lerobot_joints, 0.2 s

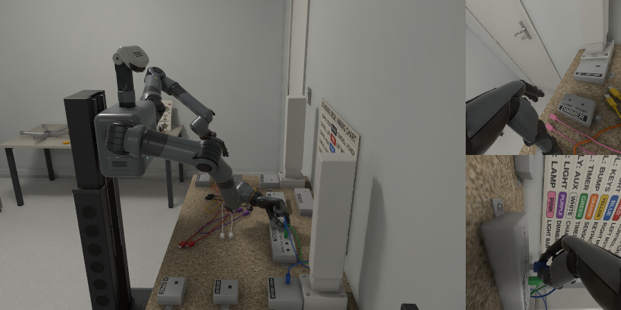R joints 81 19 -125 77 27 -92 91, 652 -125 69, 30 -81 -50, 93 14 33, 0, tips 18 44 121, 25 66 127, 6 45 63, -14 43 56. L joints 58 123 -84 138 -131 58 -69, 370 412 147, 10 -6 -99, -56 -83 0, 96, tips 17 13 122, 29 -106 123, 6 -107 125, -18 -107 121. Torso joints 646. Base. Camera 497 -1399 808, -3 94 -34, 100 3 0
{"right_j1.pos": 81.3, "right_j2.pos": 18.8, "right_j3.pos": -125.3, "right_j4.pos": 76.9, "right_j5.pos": 26.9, "right_j6.pos": -92.0, "right_j7.pos": 90.9, "right_grip.pos": 0, "right_thumb_x.pos": 17.8, "right_thumb_y.pos": 44.4, "right_thumb_z.pos": 121.3, "right_index_x.pos": 25.2, "right_index_y.pos": 65.8, "right_index_z.pos": 126.9, "right_middle_x.pos": 5.6, "right_middle_y.pos": 44.7, "right_middle_z.pos": 63.2, "right_ring_x.pos": -13.6, "right_ring_y.pos": 43.0, "right_ring_z.pos": 56.5, "left_j1.pos": 58.5, "left_j2.pos": 122.6, "left_j3.pos": -83.6, "left_j4.pos": 138.0, "left_j5.pos": -131.4, "left_j6.pos": 57.6, "left_j7.pos": -69.0, "left_grip.pos": 100, "left_thumb_x.pos": 16.8, "left_thumb_y.pos": 12.6, "left_thumb_z.pos": 122.0, "left_index_x.pos": 29.1, "left_index_y.pos": -106.0, "left_index_z.pos": 123.5, "left_middle_x.pos": 5.6, "left_middle_y.pos": -106.9, "left_middle_z.pos": 124.6, "left_ring_x.pos": -18.0, "left_ring_y.pos": -107.0, "left_ring_z.pos": 121.0, "t1.pos": 646.1, "forward.pos": 0.0, "left.pos": 0.0, "turn_left.pos": 0.0}

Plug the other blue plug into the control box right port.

{"right_j1.pos": 81.8, "right_j2.pos": 19.9, "right_j3.pos": -125.5, "right_j4.pos": 78.5, "right_j5.pos": 26.5, "right_j6.pos": -90.7, "right_j7.pos": 90.2, "right_grip.pos": 0, "right_thumb_x.pos": 21.0, "right_thumb_y.pos": 52.7, "right_thumb_z.pos": 118.4, "right_index_x.pos": 24.9, "right_index_y.pos": 57.6, "right_index_z.pos": 124.9, "right_middle_x.pos": 5.6, "right_middle_y.pos": 44.7, "right_middle_z.pos": 63.3, "right_ring_x.pos": -13.6, "right_ring_y.pos": 43.0, "right_ring_z.pos": 56.5, "left_j1.pos": 58.5, "left_j2.pos": 122.7, "left_j3.pos": -83.6, "left_j4.pos": 138.1, "left_j5.pos": -131.4, "left_j6.pos": 57.6, "left_j7.pos": -69.0, "left_grip.pos": 100, "left_thumb_x.pos": 16.8, "left_thumb_y.pos": 12.6, "left_thumb_z.pos": 122.0, "left_index_x.pos": 29.1, "left_index_y.pos": -106.0, "left_index_z.pos": 123.5, "left_middle_x.pos": 5.6, "left_middle_y.pos": -106.9, "left_middle_z.pos": 124.6, "left_ring_x.pos": -18.0, "left_ring_y.pos": -107.0, "left_ring_z.pos": 121.0, "t1.pos": 646.1, "forward.pos": 0.0, "left.pos": 0.0, "turn_left.pos": 0.0}
